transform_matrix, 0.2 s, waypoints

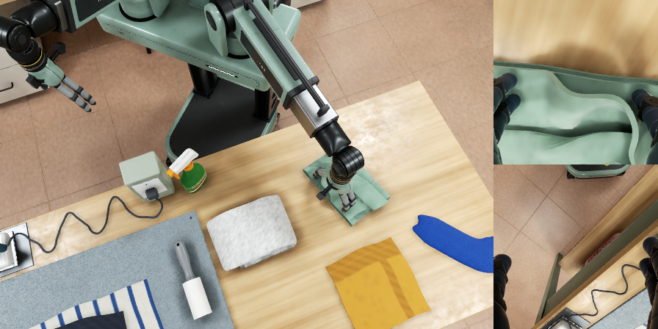R 440 -170 1136, 0 0 -100, 0 100 0, 126, tips 0 -75 146, 12 74 147, -12 74 147. L 324 593 904, 2 3 -100, -42 -91 -4, 114, tips 0 66 146, 12 -65 147, -12 -65 147. Camera 700 507 2008, -30 -16 -94, -41 91 -2
right matrix: -1.000 0.000 0.001 0.440 0.000 1.000 0.000 -0.170 -0.001 0.000 -1.000 1.136; gripper: 0.126; thumb: 0.000 -0.075 0.146; index: 0.012 0.074 0.147; middle: -0.012 0.074 0.147
left matrix: 0.908 -0.418 0.017 0.324 -0.418 -0.908 0.034 0.593 0.001 -0.038 -0.999 0.904; gripper: 0.114; thumb: 0.000 0.066 0.146; index: 0.012 -0.065 0.147; middle: -0.012 -0.065 0.147

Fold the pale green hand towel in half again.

right matrix: -1.000 0.000 0.000 0.440 0.000 1.000 0.000 -0.170 0.000 0.000 -1.000 1.136
left matrix: 0.909 -0.417 0.017 0.326 -0.418 -0.908 0.034 0.598 0.001 -0.039 -0.999 0.901; gripper: 0.126; thumb: 0.000 0.074 0.145; index: 0.012 -0.073 0.146; middle: -0.012 -0.073 0.146
